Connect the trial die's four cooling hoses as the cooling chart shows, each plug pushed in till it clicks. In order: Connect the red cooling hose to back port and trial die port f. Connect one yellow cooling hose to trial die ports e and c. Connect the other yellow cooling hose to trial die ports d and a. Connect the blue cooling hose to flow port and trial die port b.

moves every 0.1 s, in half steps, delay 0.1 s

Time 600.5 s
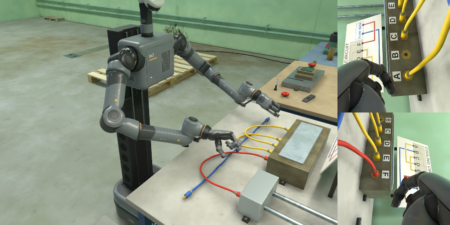C528 R560674472537551422592469524016t518524608i526569609m506544575r487540567e434636488 L647675567583554491493526596017t518477608i526431609m506456575r487460567e551647663

R426516462501536506500 L498508516500466503500
R428516453503536510500 L492510517505468504500
R430518447504538511500e480496502 L488510518508470506500
R432518441504536514500 L485512519509470505500
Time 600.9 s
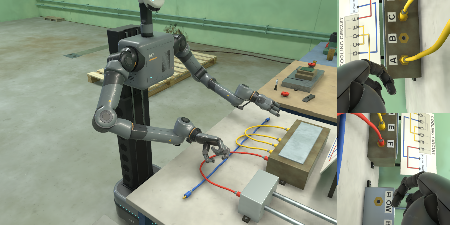C528 R543676463513553416596473498016t518524608i526569609m506544575r487540567e427636490 L645677572581557513468523592017t518477608i526431609m506456575r487460567e546652658

R432520438506536515500 L484512520511472506500
R432520438506536515500 L482512519511472506500
R434518438506536515500 L484512518511472506500
R439518442506534515500e497496498 L485512519511474506500
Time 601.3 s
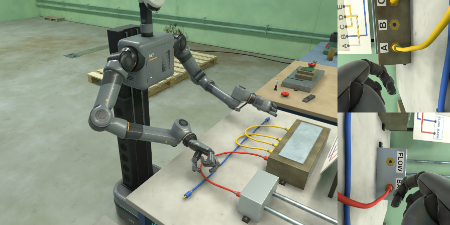C528 R527680449486557419594483471016t518524608i526569609m506544575r487540567e424636490 L642680577574558535448515584017t518477608i526431609m506456575r487460567e544655653

R446516449506528512500e499494494 L488510516509478505500
R459510462503522510500 L491508511508482503500
R473508476502514507500 L494506508506488502500
R487504490
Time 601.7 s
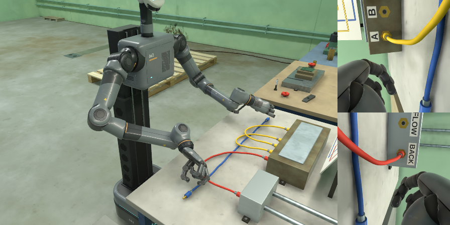C528 R516683440466557425588491453016t518524608i526569609m506544575r487540567e424635489 L639682581565558549436508576017t518477608i526431609m506456575r487460567e543657649

R497502498
R500500500500502500500
hold
hold
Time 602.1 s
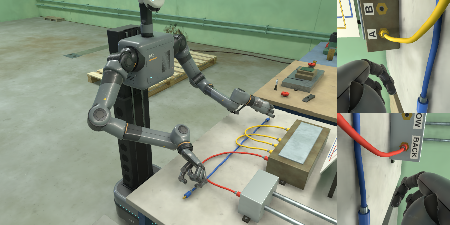C528 R515683439464558426587492452016t518524608i526569609m506544575r487540567e424635489 L639683581564558550435508575017t518477608i526431609m506456575r487460567e543657649

R499510502500504500500 L503510502
R499520502500506500500 L506522505
R499530502500508500500 L508534506
R499538502500510500500 L508540506
